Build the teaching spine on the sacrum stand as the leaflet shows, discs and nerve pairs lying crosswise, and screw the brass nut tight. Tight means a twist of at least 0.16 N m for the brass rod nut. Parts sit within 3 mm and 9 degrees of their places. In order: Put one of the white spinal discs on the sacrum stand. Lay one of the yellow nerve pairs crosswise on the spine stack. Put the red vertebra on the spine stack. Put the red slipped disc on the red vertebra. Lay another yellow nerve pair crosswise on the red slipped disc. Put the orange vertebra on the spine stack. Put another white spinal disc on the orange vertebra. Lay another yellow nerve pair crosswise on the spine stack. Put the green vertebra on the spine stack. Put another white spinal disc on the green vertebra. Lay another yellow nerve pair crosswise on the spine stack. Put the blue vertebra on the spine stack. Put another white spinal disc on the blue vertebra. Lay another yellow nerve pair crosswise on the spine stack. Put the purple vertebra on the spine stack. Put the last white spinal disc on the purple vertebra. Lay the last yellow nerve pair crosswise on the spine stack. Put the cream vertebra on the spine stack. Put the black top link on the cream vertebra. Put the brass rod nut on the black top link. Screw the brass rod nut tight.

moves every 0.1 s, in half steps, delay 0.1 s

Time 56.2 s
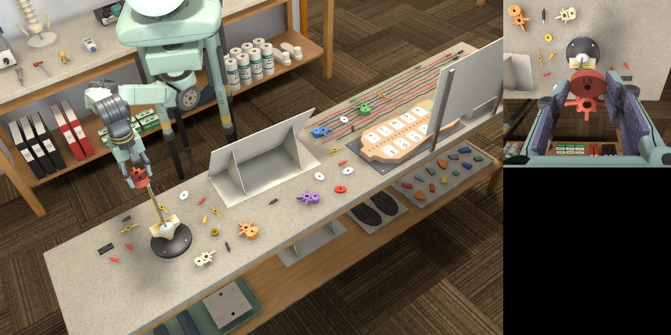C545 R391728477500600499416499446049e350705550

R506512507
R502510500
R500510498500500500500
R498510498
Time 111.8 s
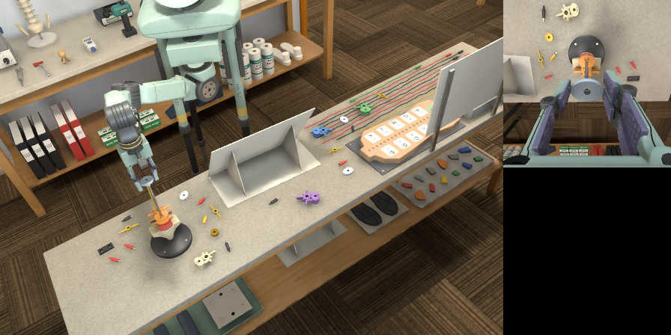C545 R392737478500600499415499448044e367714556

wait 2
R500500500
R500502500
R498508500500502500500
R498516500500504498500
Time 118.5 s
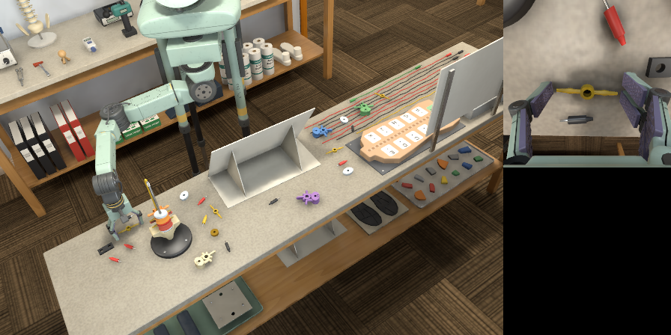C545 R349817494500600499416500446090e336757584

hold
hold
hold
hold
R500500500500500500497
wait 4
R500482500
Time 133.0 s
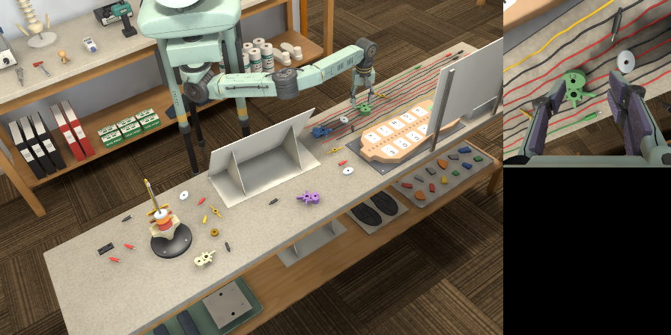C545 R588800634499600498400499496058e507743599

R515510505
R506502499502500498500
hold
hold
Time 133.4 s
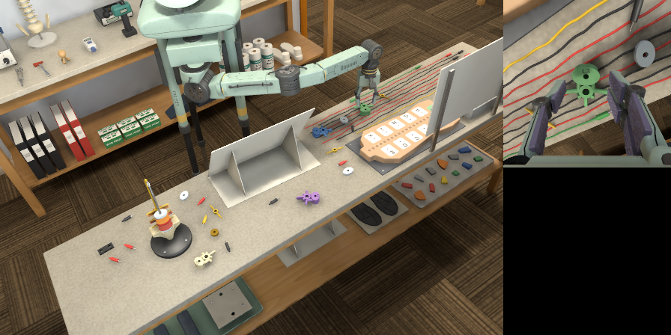C545 R591802636499600499400499496058e507744601

hold
R502514500
R502528500
R502538500500502500500
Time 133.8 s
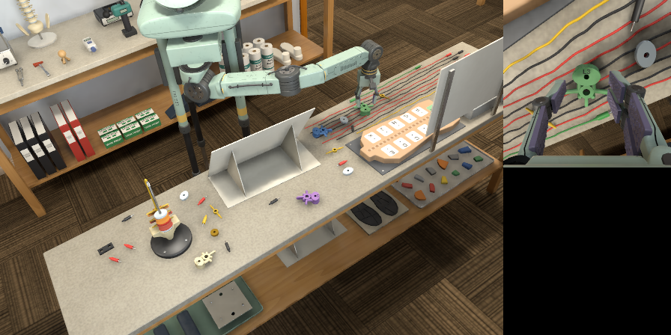C545 R591804635499600500400499496058e508745601

R502536498
R500528498
R500518500
hold
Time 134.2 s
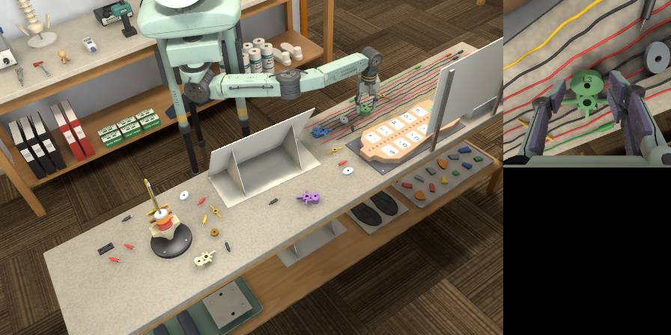C545 R591811635499600500400499497058e508748601

hold
R500500500500500500485
hold
hold
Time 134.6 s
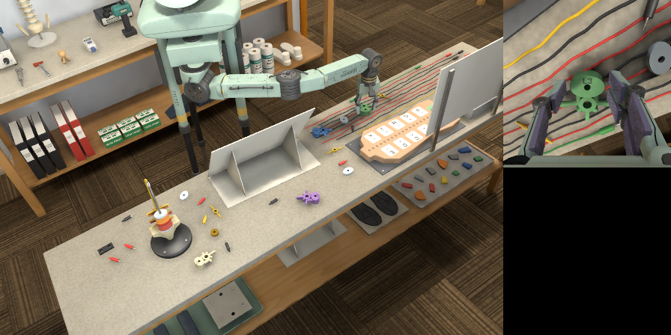C545 R591811635499600500400499497053e508748601

hold
hold
hold
R500480498500500500496
R493456495
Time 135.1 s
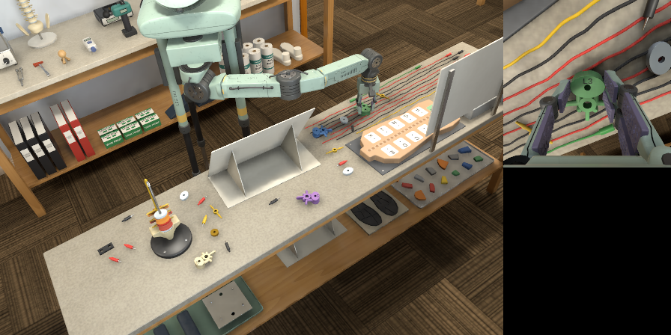C545 R591811635499600499400499497045e508748601

R470432482502498500500
R440422465502494500500
R416426450500494500500
R403438444500494502500
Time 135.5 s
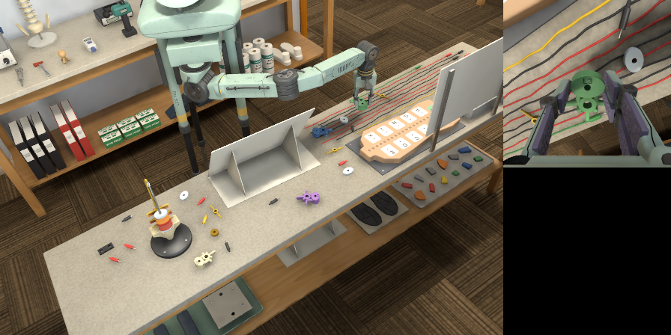C545 R582797630501600500400501495045e501738583

R398446441501492504500e438470396
R398446439501492504500e432476404
R398446439501492504500
R396446439501492504500
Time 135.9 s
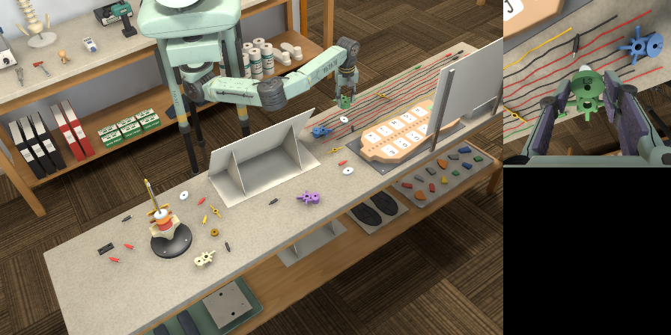C545 R560785618501600500401501489045e485732561

R398446439500492502500
R396444437500492502500
R398446441501492504500
R398446441501492504500e410486447
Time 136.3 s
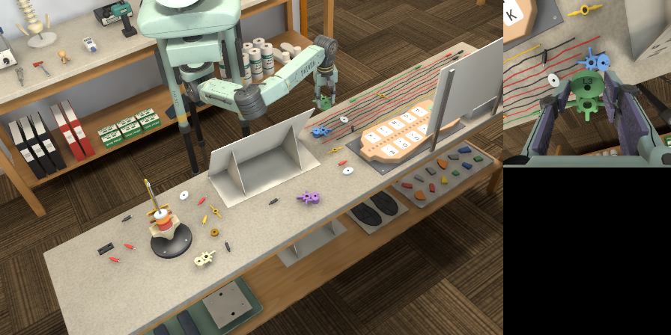C545 R538773605501600500401501483045e466725547

R396446439501492504500e405490452
R398448439500492502500e402492459
R396444439498492502500e391480467
R396444439498492502500e379466477
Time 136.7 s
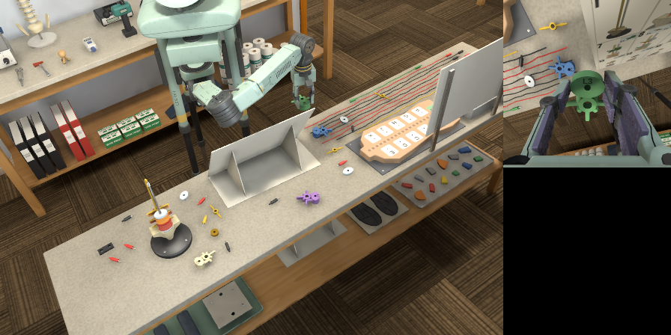C545 R516761592501600500403501478045e443723537

R398448439501492504500
R397448435500492502500e376482492
R400454430500494502500e372482501
R401458426500494502500e366478515
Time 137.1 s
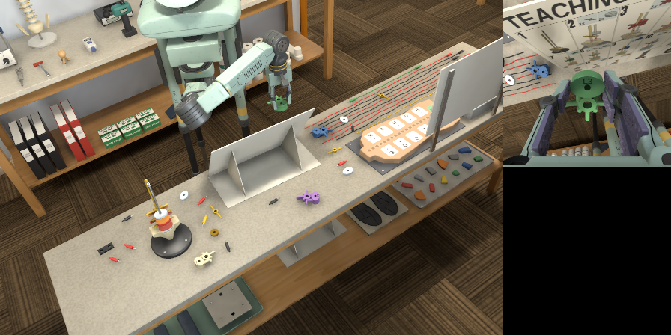C545 R493750579501600499404501472045e415718536

R407466421500492502500e372486524
R405470413500492502500e372488534
R408474410500492502500e380486545
R410476408498492502500e390484553
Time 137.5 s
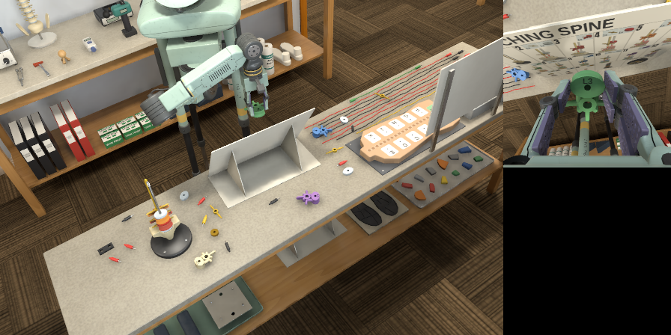C545 R473743561501600500405501467045e388716543

R410480406498492500500e402492552
R412480408500492500500e417490553
R409480404500492502500e428484557
R411480404498492500500e446492546
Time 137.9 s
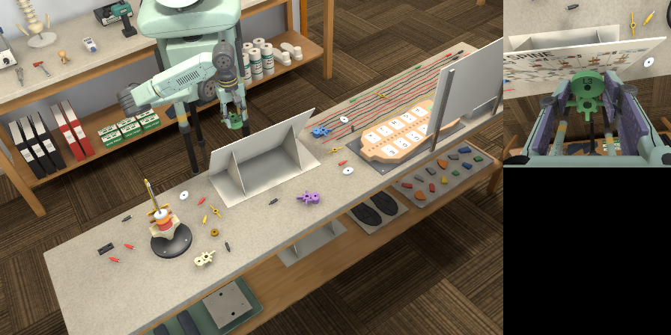C545 R453739542500600501408501461045e370714554

R411480404498494500500e457490541
R412482406498494500500e468492533
R412482406498492500500e478484531
R411480404498492500500e487490519
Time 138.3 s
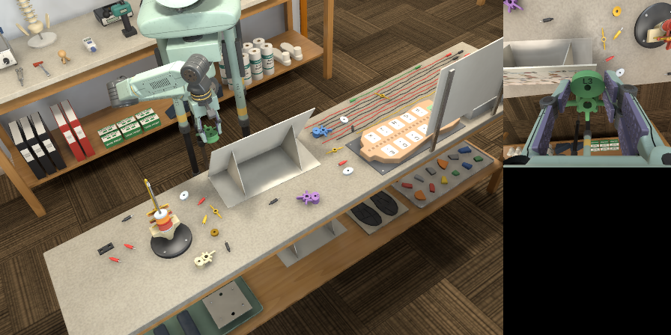C545 R434735522501600501410501457045e362712562

R409480404498492502500e496500503
R412482408498492502500e505498497
R412482406498492500500e512486500
R412482406496494501500e520480496
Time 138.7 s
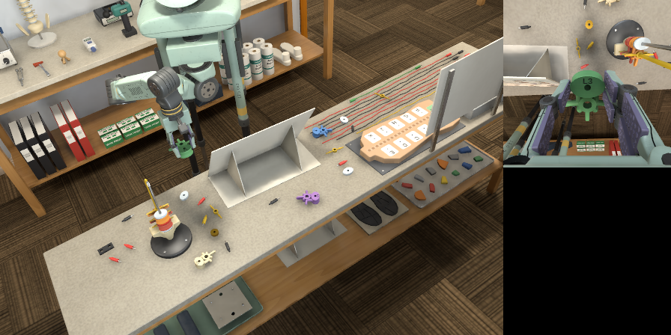C545 R415730502501600501413501451045e363711562

R414486409496494503500e528482488
R420494416496494503500e531486482
R434504434
R452512457
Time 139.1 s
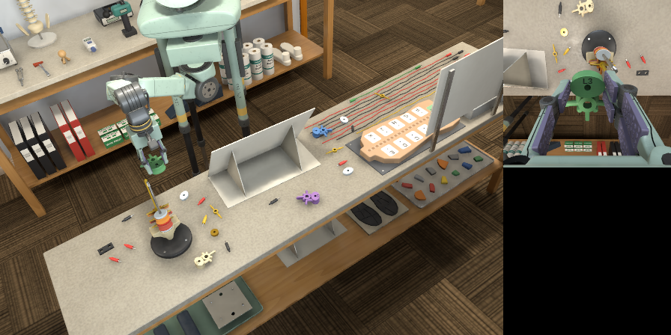C545 R396728484500600501415501448045e369708558

R475514477
R490512492
R500510498
R500508500
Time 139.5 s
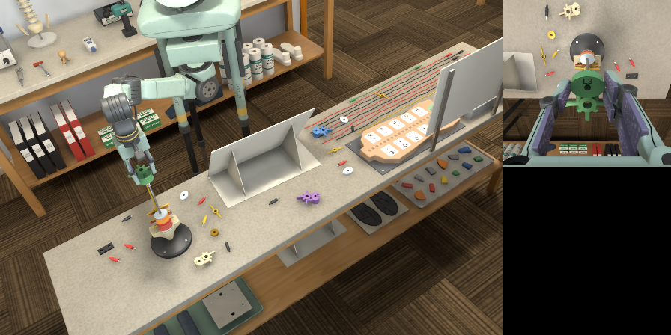C545 R391731480500600500415499447045e369710558

R500508500
R500510500
hold
hold
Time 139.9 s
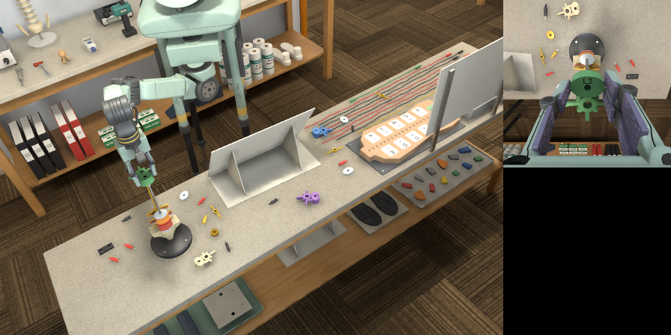C545 R391733480500600499415499447045e368711558

hold
R502508500
R500516500
R498526500
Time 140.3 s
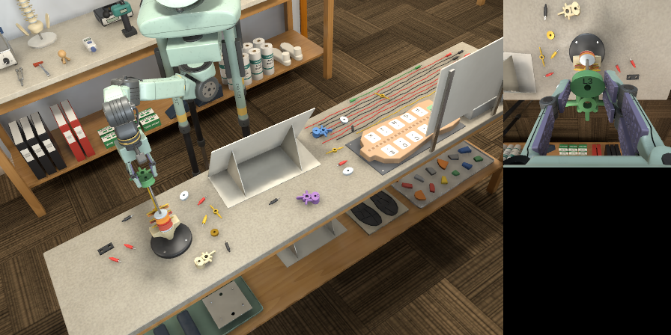C545 R392735480500600499415499447045e367711558

R500534500500500498500
R500534500493500493500
R498530502484500489500
R496532503474500483500
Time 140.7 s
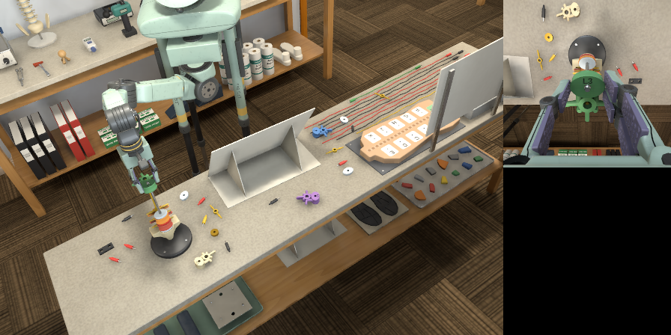C545 R391742480504600493415499447045e360716562

R496536503469500480500
R496540503469500480500
R496538503471500479500
R498540502469500480500
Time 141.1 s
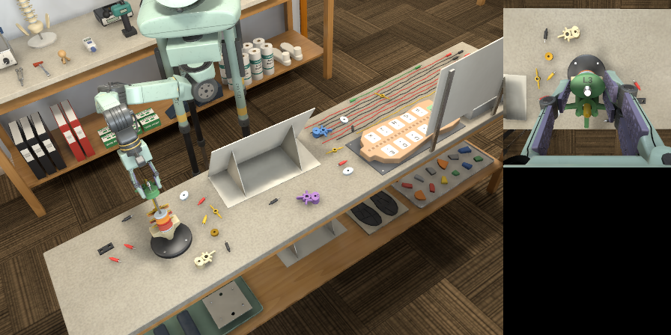C545 R391750481517594471415500447045e345727574

R498542502469500480500
R496542503469500480500
R496542503469500480500
R498544502469500480500
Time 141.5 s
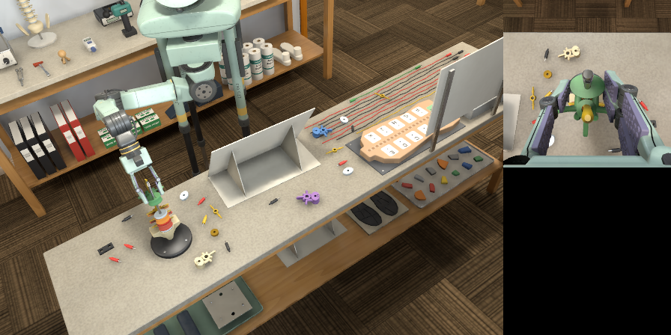C545 R390759481530581450415500448046e335745587

R498548502472500481500
R498550502479500486500
R498550502484500489500
R500534500
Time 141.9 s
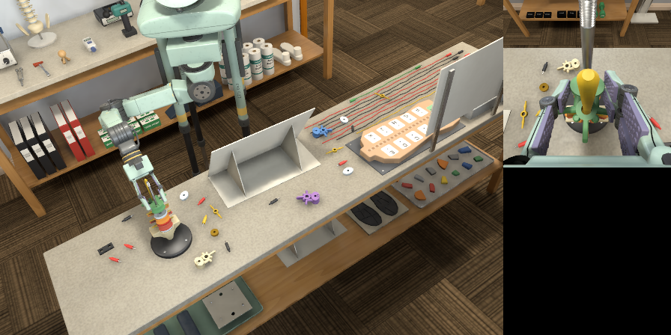C545 R390769482539567437415500448046e333763597

R500520500
R500508500
hold
R500500500
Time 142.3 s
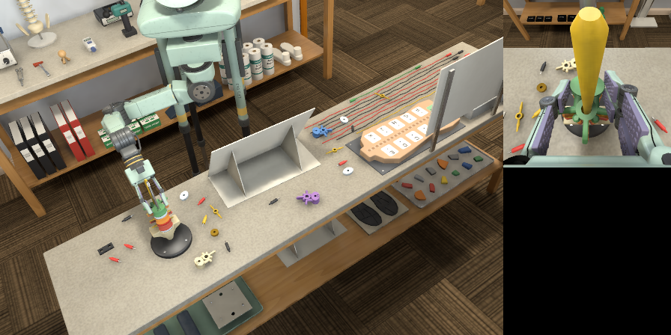C545 R390772482539567437415500448046e333765598

hold
R500500500500500500515
R500500500500500500512
hold
hold
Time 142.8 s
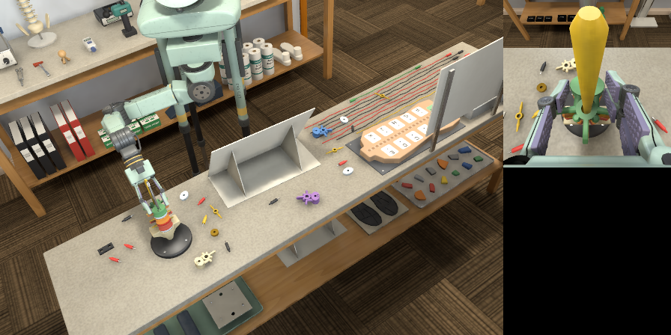C545 R390772482539567437415500448056e333765598

R498498502
R492488512
R484474524
R472452544
